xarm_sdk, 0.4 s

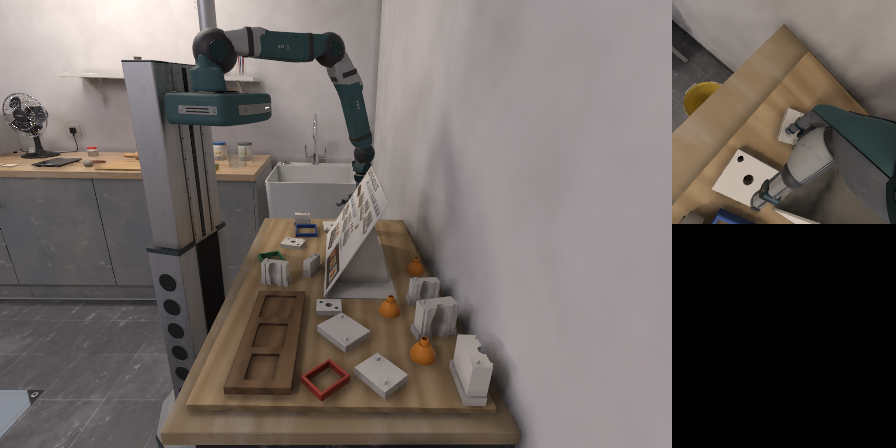R 390 318 78, -60 -13 -79, 77 15 -62, 70, tips 16 -12 123, 15 102 125, 6 44 74. Base. Camera 626 -952 528, -21 91 -36, 97 23 2
arm.set_servo_cartesian([389.5, 317.8, 78.2, -141.9, 0.6, 101.6])
arm.set_gripper_position(620)
arm.move_thumb(15.5, -12.3, 123.0)
arm.move_index(15.5, 101.9, 125.0)
arm.move_middle(6.1, 43.5, 74.3)
base.move(0.0, 0.0, 0.0)

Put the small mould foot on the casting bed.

arm.set_servo_cartesian([393.4, 316.7, 105.9, -140.7, 1.1, 101.1])
arm.set_gripper_position(650)
arm.move_thumb(15.7, -12.3, 123.3)
arm.move_index(15.4, 110.4, 121.4)
arm.move_middle(6.1, 43.6, 73.7)
